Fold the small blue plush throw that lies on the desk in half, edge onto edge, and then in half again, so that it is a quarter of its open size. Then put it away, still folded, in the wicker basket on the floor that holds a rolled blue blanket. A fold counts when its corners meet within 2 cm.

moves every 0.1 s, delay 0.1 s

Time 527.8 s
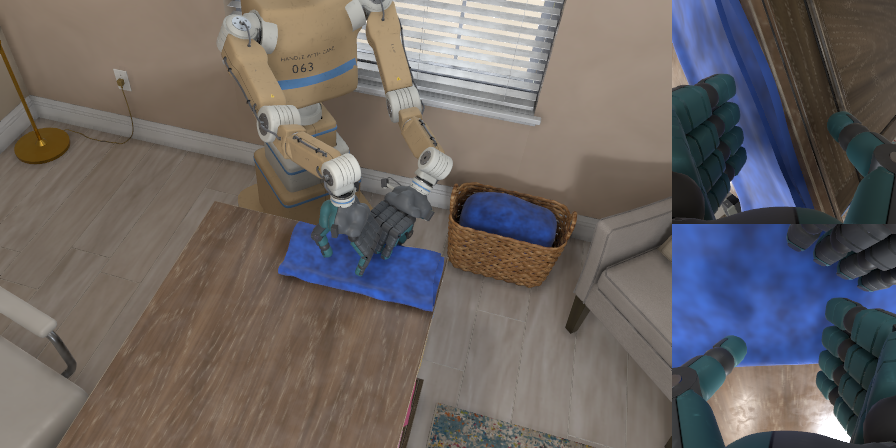C547 R509825521506599490595491469076t500447680i543549683m514549683r486549683l457549683e463775598 L536843544449570449550572549089t500559680i543444683m514444683r486444683l457444683e554805660

L499509502
L499506502
L499503503
L500503504
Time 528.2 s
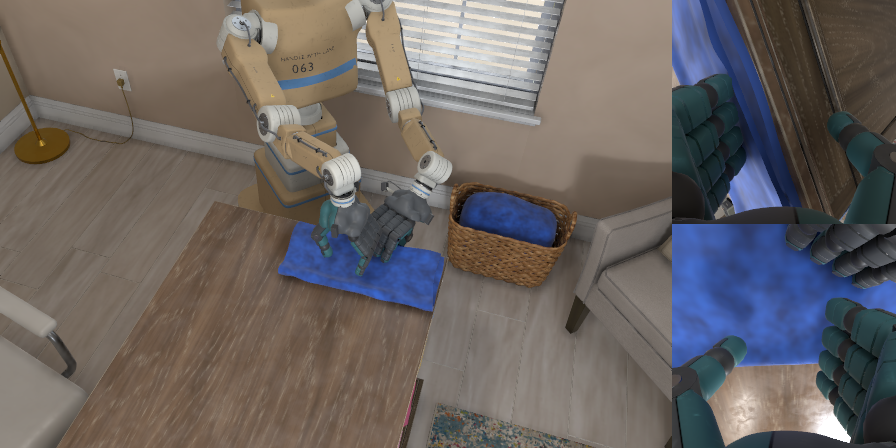C547 R509825521506599490595491469076t500447680i543549683m514549683r486549683l457549683e463775598 L536846544449569449549572549090t500559680i543443683m514443683r486443683l457443683e554806660

L499503505
L497502508501501500500
L495502512
L494501515501502500500
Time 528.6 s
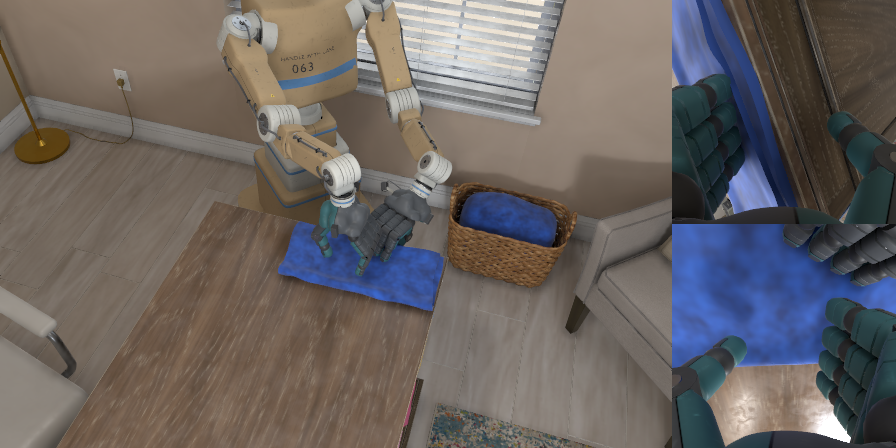C547 R509825521506599490595491469076t500447680i543549683m514549683r486549683l457549683e463775598 L536847546448569449549573548091t500559680i543442683m514442683r486442683l457442683e554808662

L494501517i500502500m500502500r500502500l500502500
L494501518501502499500
L493502519501502499500i500503501m500503501r500503501l500503501
L494502518501502500500
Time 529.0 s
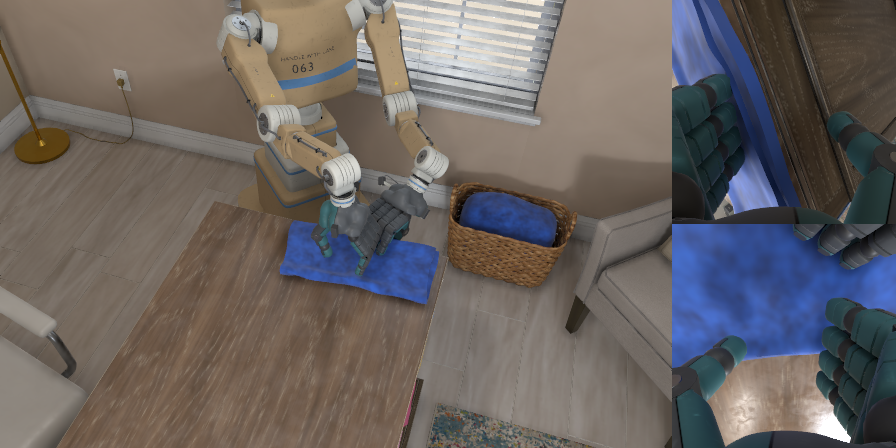C547 R509825521506599490595491469076t500447680i543549683m514549683r486549683l457549683e463775598 L533846552448569450550572547091t500559680i543442683m514442683r486442683l457442683e552815667

L494502517501502500500
L495502516501503499500i500503500m500503500r500503500l500503500
L496502514i500503500m500503500r500503500l500503500
L496502511i500504500m500504500r500504500l500504500
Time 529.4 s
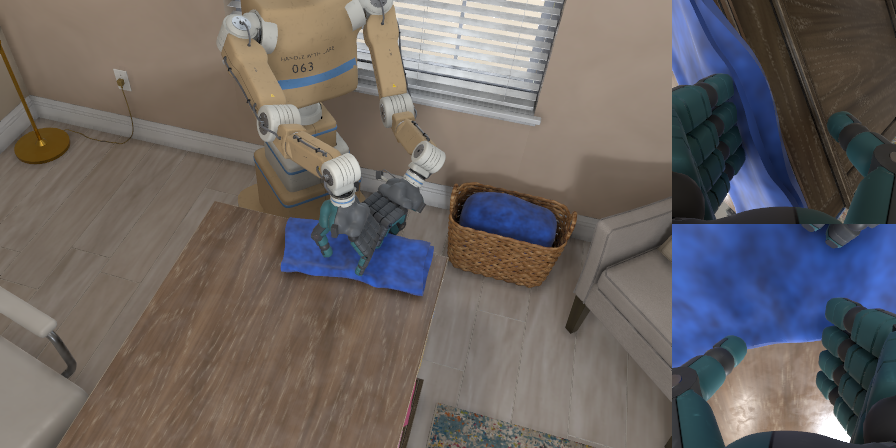C547 R509825521506599490595491469076t500447680i543549683m514549683r486549683l457549683e463775598 L531846558447569451551573546090t500559680i543443684m514443684r486443684l457443684e550820670

hold
L499502504i500501500
Lm500503499r500503499l500503499
hold
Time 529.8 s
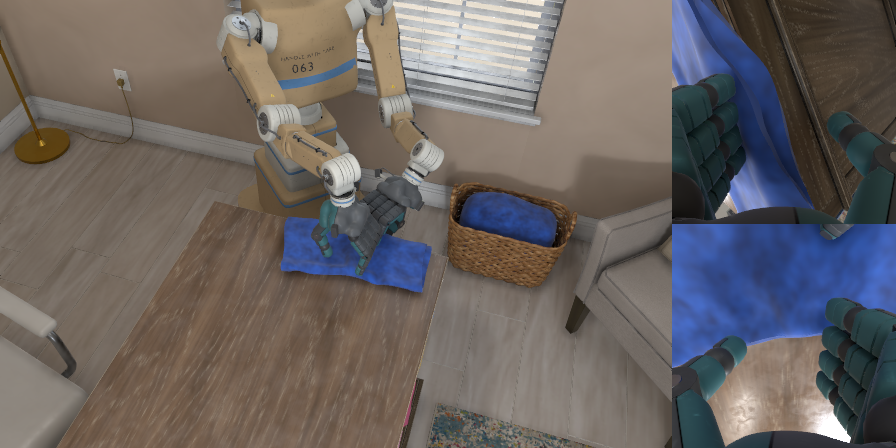C547 R509825521506599490595491469076t500447680i543549683m514549683r486549683l457549683e463775598 L531846559446569451551573546090t500559680i543443683m514443683r486443683l457443683e550821671

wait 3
R503503504 L500502504
R507508504499500499500 L501502505
R507508505 L501502506
R505506504 L501502506
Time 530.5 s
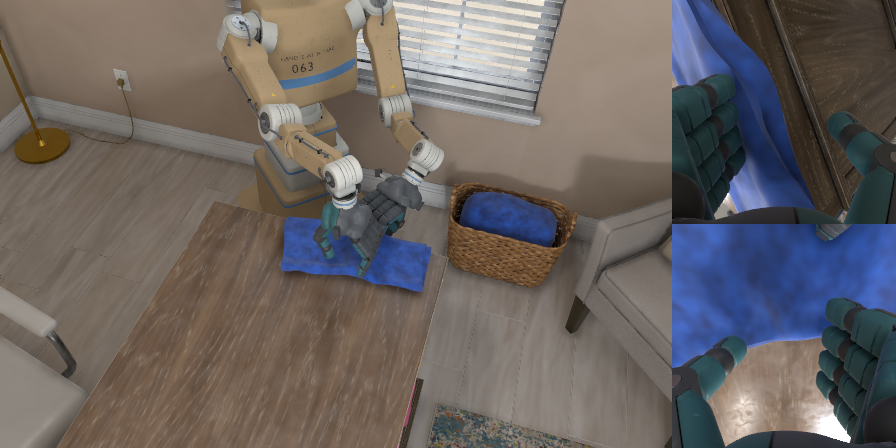C547 R512828521507599489594490469076t500447680i543549683m514549683r486549683l457549683e464775599 L531846560446569451552573545090t500559680i543443683m514443683r486443683l457443683e550821672

R504505504499500500500 L501502506
R503505504
R502505505 Lm500504500r500504500l500504500
R501505505499499499500
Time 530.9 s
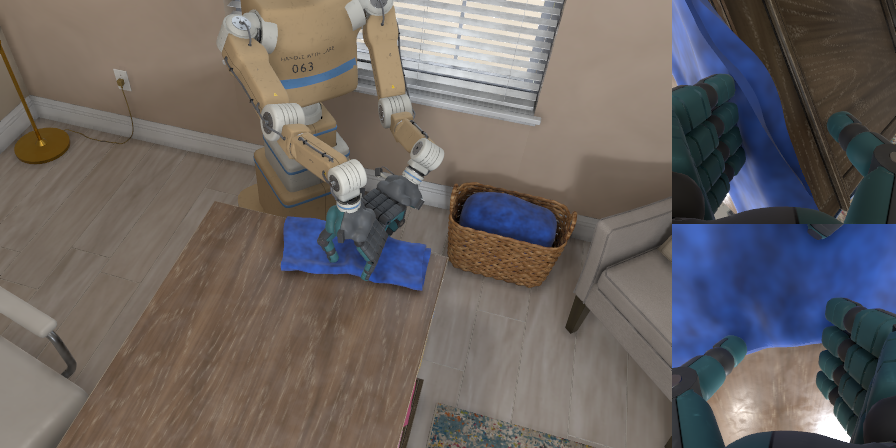C547 R514831521506599489594490469076t500447680i543549683m514549683r486549683l457549683e466775599 L531846560446569451552573545090t500559680i543443683m514443683r486443683l457443683e550822672

R500505505
R500506505499500500500
R500505504
R500505505
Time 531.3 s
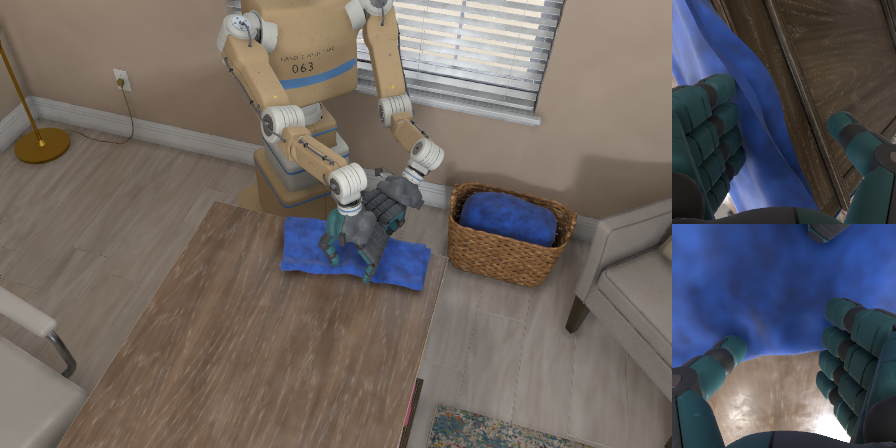C547 R515834521507599488595489469076t500447680i543549683m514549683r486549683l457549683e466777600 L531846560446569451552573545089t500559680i543444683m514444683r486444683l457444683e550822672

hold
L501502503
hold
hold
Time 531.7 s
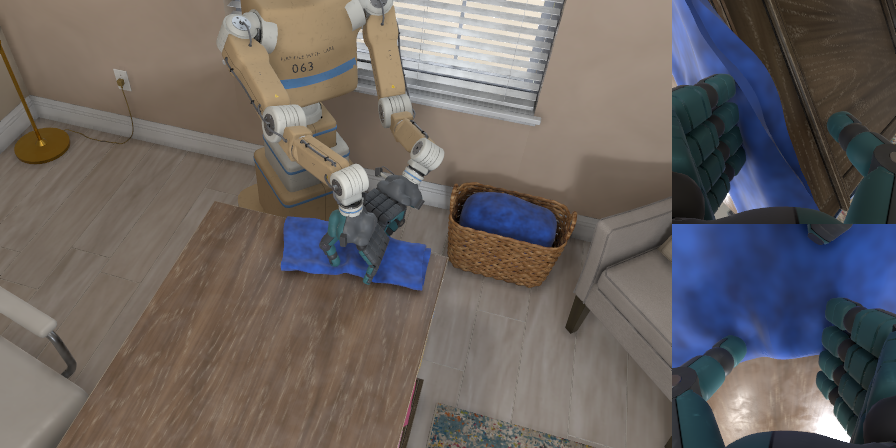C547 R515835521506599487595490469077t500447680i543549683m514549683r486549683l457549683e466777600 L531846560446569451552573545089t500559680i543444683m514444683r486444683l457444683e550821672

L501500503499500503500t500495500i500506500m500507500r500501500l500507500
L501498504496500506500t500489500i500511500m500512500l500512500
L501496503494500507500t500488500i500512500m500512500r500499500l500512500
Rt500500501 L499495502494500507500t500488500i500512500m500512500r500497500l500512500
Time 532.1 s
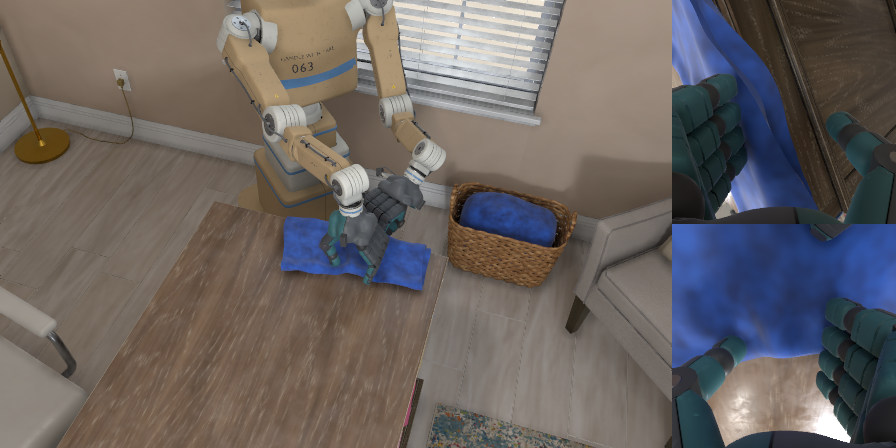C547 R515835521506599487595490470077t500447680i543549683m514549683r486549683l457549683e466777600 L531846561442563448547577542080t500554680i543448684m514448684r486448684l457448684e551824675

R498501504 L498496501493500508500t500499500i500501500m500501500r500501500l500501500
L496497500493500508500t500493499i500504500m500504500r500504500l500504500
L495498499493499508500t500498500i500502500m500502500r500502500l500502500
L494498498493499508500t500495500i500505500m500505500r500505500l500505500
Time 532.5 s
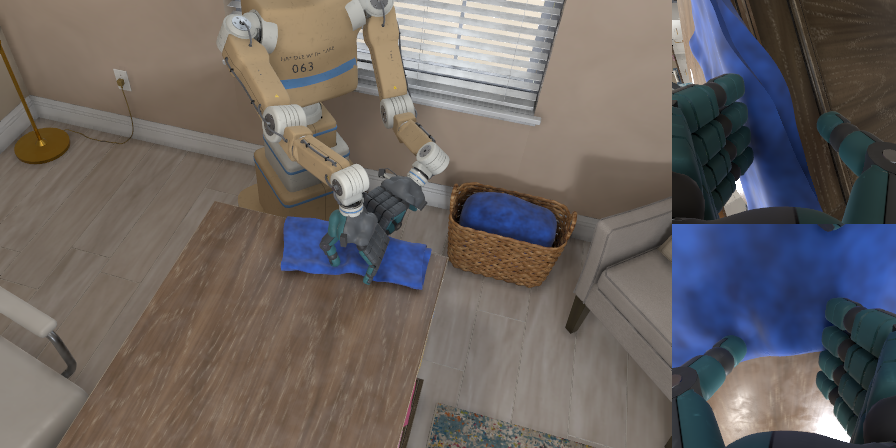C547 R515835521506599487595490470077t500447681i543549683m514549683r486549683l457549683e466777600 L530845560436551443538586534068t500547680i543453684m514453684r486453684l457453684e552827678

L493498498492499508500t500496500i500505500m500505500r500505500l500505500
Rt500499500 L494497498492499507500i500505500m500505500r500505500l500505500
L495497498493500507500t500495500i500502500m500502500r500502500l500502500
L495496497493500508500t500486497i500505499m500505499r500505499l500505499
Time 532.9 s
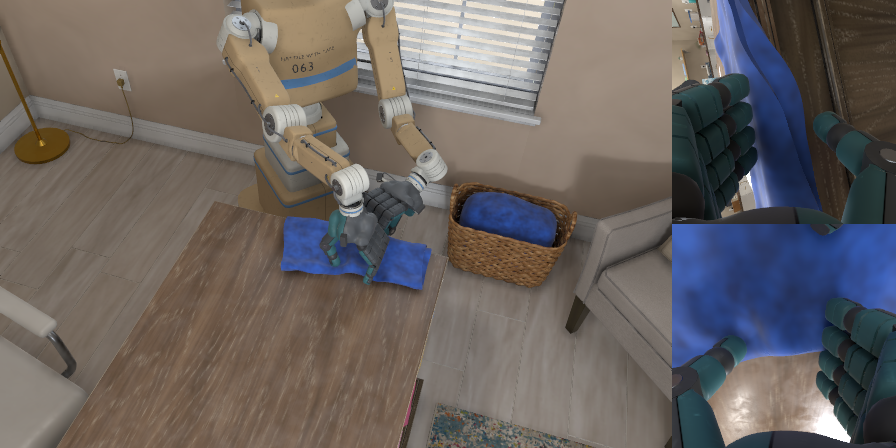C547 R515835521506599487595490470076t500447681i543549683m514549683r486549683l457549683e466777600 L527844559432537437527593525059t500544680i543458684m514458684r486458684l457458684e551829681

L497497497494500507500t500497500i500502500m500502500r500502500l500502500
L498496497495500505500t500502500
L499496498497499503500
hold
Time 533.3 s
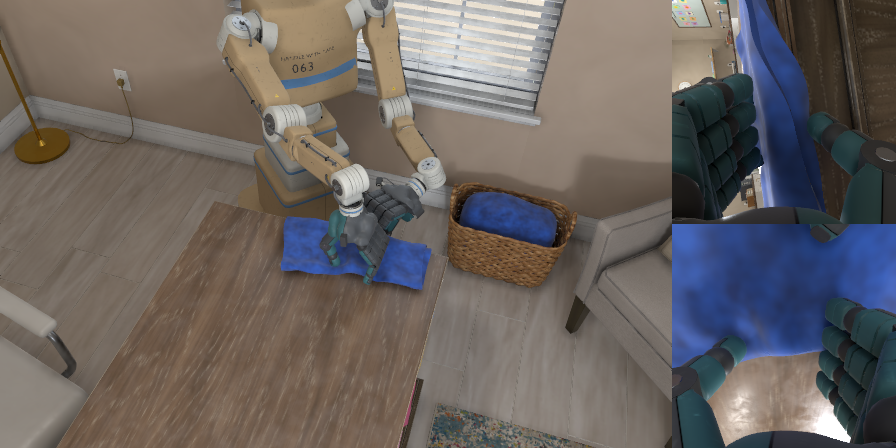C547 R515835521506599487595490469077t500447680i543549683m514549683r486549683l457549683e466777600 L526843557429525435518597517053t500539680i543460684m514460684r486460684l457460684e551829681

L499498502499500500500
hold
hold
hold
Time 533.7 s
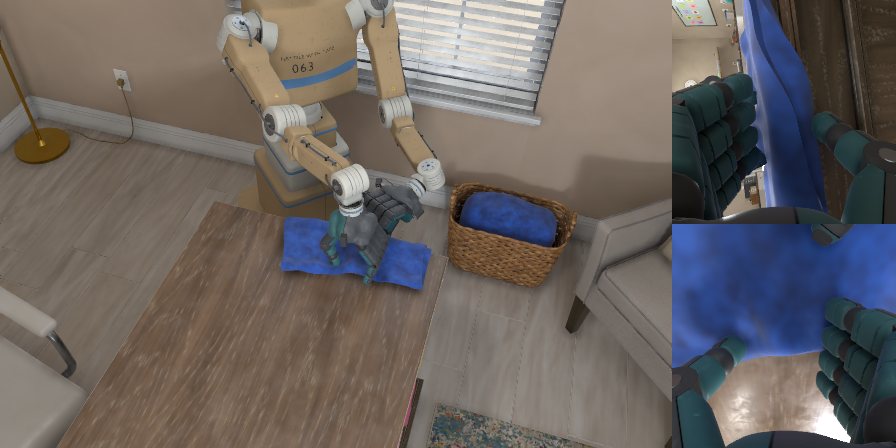C547 R515835521506599487595490469077t500447680i543549683m514549683r486549683l457549683e466777600 L526843557429524434518597516056t500542680i543460684m514460684r486460684l457460684e551829681

L500499503t500507501i500494500m500494500r500494500l500494500
L500501504t500511501i500490500m500490500r500490500l500490500
L501502504t500510500
L500502503
L500501502
